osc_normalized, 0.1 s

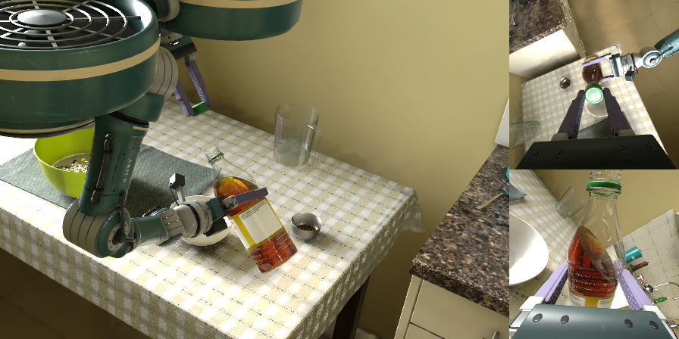R 347 -213 164, 97 -18 -16, 0 -66 75, 76. L 324 -85 346, 0 -57 -82, -96 23 -16, 35. Camera -638 -774 924, 75 42 -52, 54 -84 10

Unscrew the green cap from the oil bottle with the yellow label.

[0.004, -0.027, -0.045, -0.084, 0.015, -0.016, -0.64, 0.000, 0.000, 0.000, 0.000, 0.000, 0.000, 0.99]
